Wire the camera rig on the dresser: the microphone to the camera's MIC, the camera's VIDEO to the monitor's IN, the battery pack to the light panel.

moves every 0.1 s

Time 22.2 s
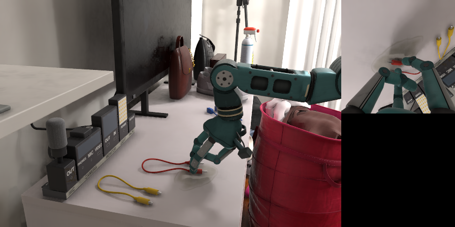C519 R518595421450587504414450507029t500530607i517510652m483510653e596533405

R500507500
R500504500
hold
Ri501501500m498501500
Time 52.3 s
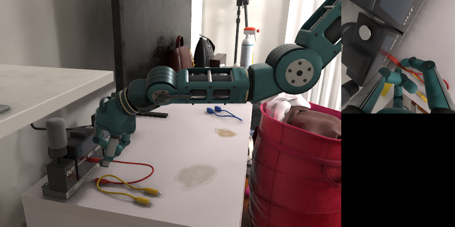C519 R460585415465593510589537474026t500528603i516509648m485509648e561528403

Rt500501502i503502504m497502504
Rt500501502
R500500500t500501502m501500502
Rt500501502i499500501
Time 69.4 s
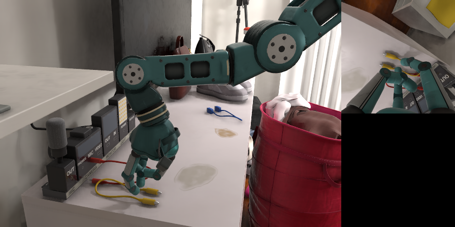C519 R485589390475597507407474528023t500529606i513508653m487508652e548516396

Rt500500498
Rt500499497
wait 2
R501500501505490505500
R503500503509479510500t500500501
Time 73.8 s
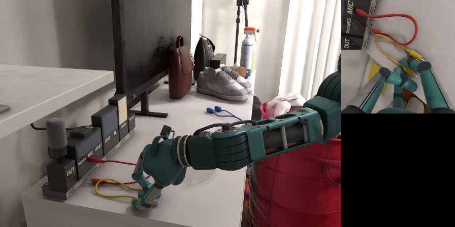C519 R483595390447582523575558467023t500530606i513507652m487507652e586541392

Ri504502502m496502502
Rt500500499i505503502m495503502
R502502500t500499498
R502501500
R503502500
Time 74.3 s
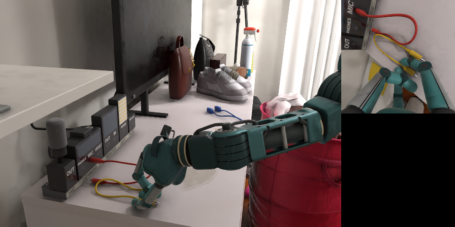C519 R483595390447582523575558468024t500529605i514508652m486508652e587541392

R503504500i500500501m500500501
Rt500501501
R502505500t500501502i499499500m501499500
hold
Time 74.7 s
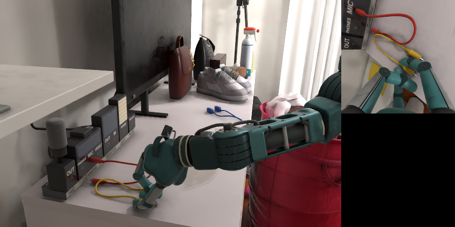C519 R483595390447582523575558467023t500529606i513507652m487507652e587541392

Ri501501501m499501501
Ri498499501m502499501
Rt500500499i487492492m513492492
hold
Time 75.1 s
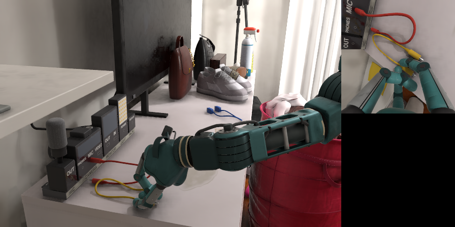C519 R483595390447582523575558467017t500530606i509505651m491505651e587541392

Ri491495494m509495494
Rt500500501i493497496m507497496
Ri493497497m506497497
Ri493497496
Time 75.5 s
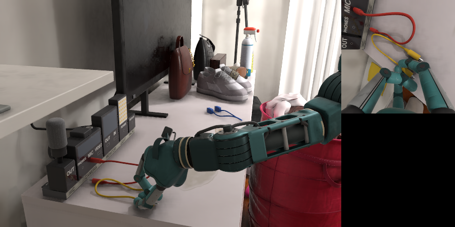C519 R483596390447582523575557467016t500530607i508505650m492505650e587541392

hold
hold
hold
R500496500
R502489500
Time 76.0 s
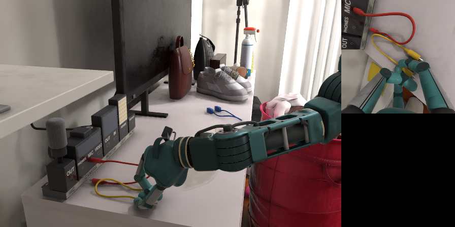C519 R483595390448582523575557467016t500530607i508505650m491505650e587541392

R507479498
R512474496t500499499
R511482497
hold
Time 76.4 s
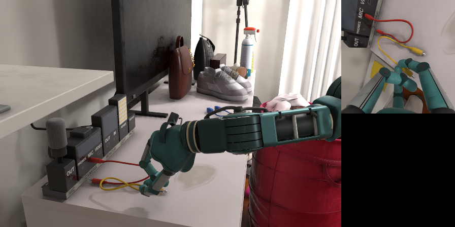C519 R487587389447582523575557467016t500529606i508505650m491505650e592542394

R500500500
Rt500500497
hold
hold
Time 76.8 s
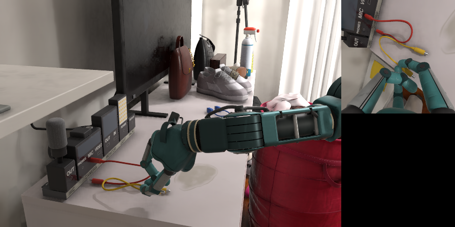C519 R487587389448582523575557467016t500529604i508505650m491505650e592543394

R516495496
R533490493500501500500
R545488491500502500500
R549486490500503500500
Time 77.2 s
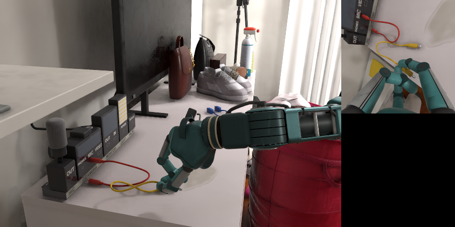C519 R498583386448582523575557466016t500529603i508505650m491505650e601544396

R550486493500505499500
R548486501499509498500
R541489518498519497500
R533492535497530495500
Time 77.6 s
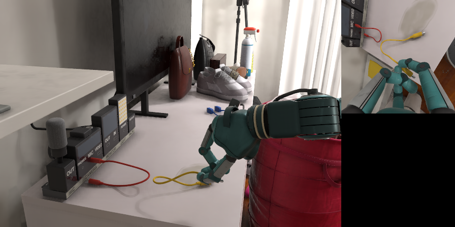C519 R518577388453583529570556455016t500529603i508505650m491505650e611545401

R524496547495537494500
R516499553494540494500
R508502556493540494500
R504505558491540494500
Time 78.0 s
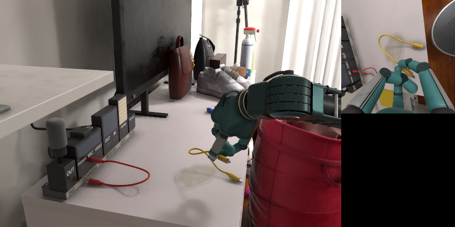C519 R527577409479589540539545420016t500529603i508505650m491505650e605545398

R500508560489540496500
R498509560489539498500
R496510557488539499500
R495512555488539501500
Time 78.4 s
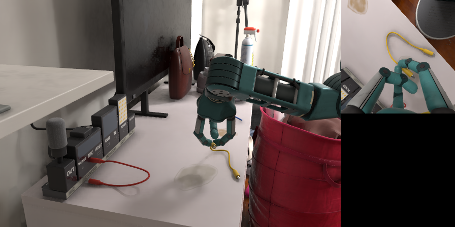C519 R527581433503596528490528405015t500529603i508505650m491505650e589542401

R492514550488538503500
R491515546489538505500
R491515542490538507500
R492515540491537507500
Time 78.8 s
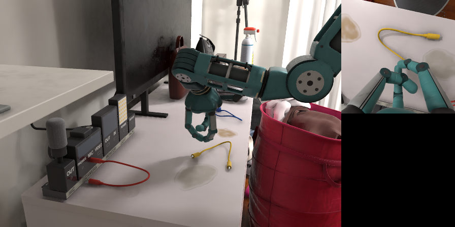C519 R524588452506599508439511422012t500529603i506503649m493504649e572535413

R494512539494533506500
R497509537497529505500
R499508531499523503500t500500501
R499507525499518502500t500500502
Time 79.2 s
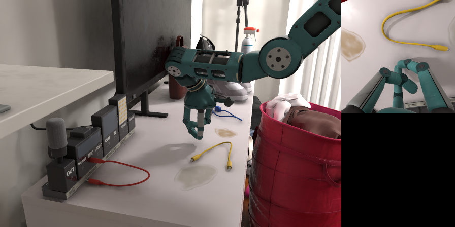C519 R522593467501600500411501454013t500529603i506503649m493504649e563525427

R499506516500511501500
R499506508500506501500t500500502
R500505502
Rt500500498
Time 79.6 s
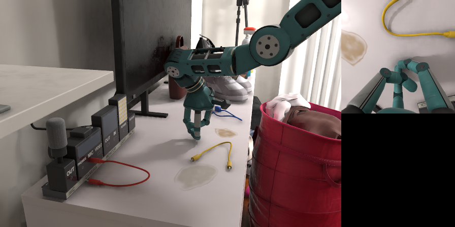C519 R522595471500600499406500465012t500529606i506503649m493504649e560520432

R500500500
hold
Ri509505504m491505503
Ri511506504m490506503
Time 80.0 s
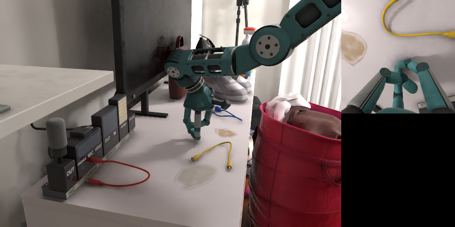C519 R522595471500600500407500464014t500529603i507504649m492504650e560520432

Rt500500501
hold
Rt500500502
Rt500500502
Rt500500502
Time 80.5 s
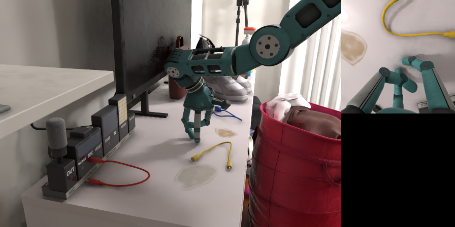C519 R522595471500600500407500464029t500529606i517510653m483510652e560520432

hold
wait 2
R496489494501493499500
R491478487502484497500
R487474478503476496500
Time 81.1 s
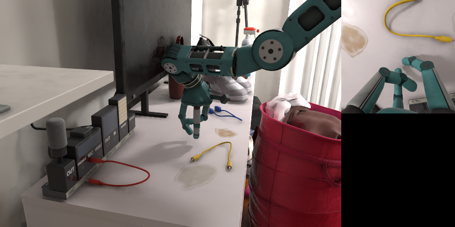C519 R519589468502600502413503451028t500529606i517510653m483510652e561522429

R484476472504470494500
R482480466506466493500
R480484463508464493500
R479487462509463493500
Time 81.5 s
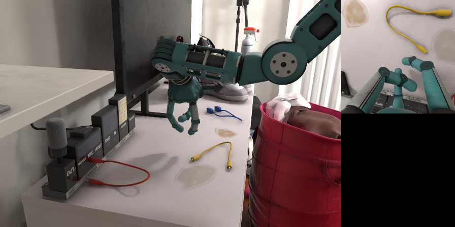C519 R512581454508599514448516416029t500529606i517510653m483510652e561527416

R478488462510463494500
R477490461511463497500
R477493461511463499500
R475494460510463500500
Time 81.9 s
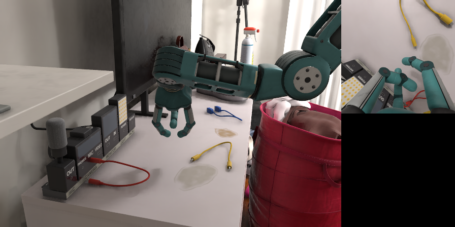C519 R501577438500595532499532405029t500529606i517510653m483510652e566532403

R473495461510463501500
R471497461510463503500
R471498461509463504500
R471500461508464505500
